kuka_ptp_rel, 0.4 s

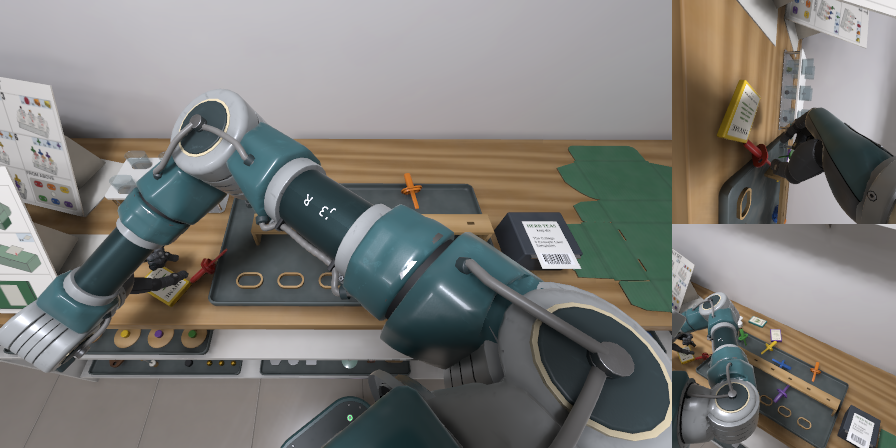R joints 89 -9 -118 85 -127 105 -101, 511 65 961, 5 -72 -69, 100 6 1, 17, tips 15 24 125, 15 69 126, 6 44 74, -10 40 66, -21 39 59. Torso joints 769. Base. Head -34 54. Camera 114 -40 1480, 48 -33 -81, -57 -82 0

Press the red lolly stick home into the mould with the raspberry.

PTP_REL {A1 -4.04, A2 1.37, A3 2.08, A4 -0.78, A5 -4.92, A6 1.53, A7 -2.04}
GRIP(16.8)
SET_torso({t1 -1.2})
